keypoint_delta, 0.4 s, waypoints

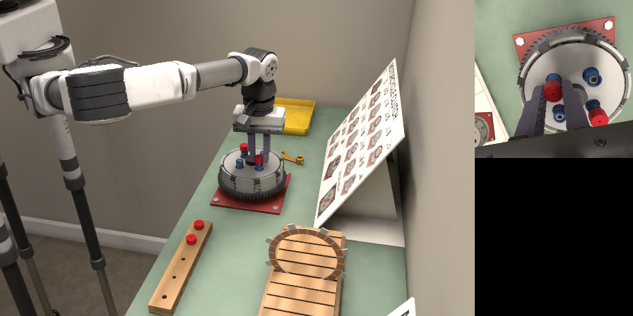R 34 568 919, 0 100 0, -98 0 20, 20. Base. Camera 685, -2 53 85, 100 3 0

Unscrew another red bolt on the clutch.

R500501499475500522524500478 B500500500
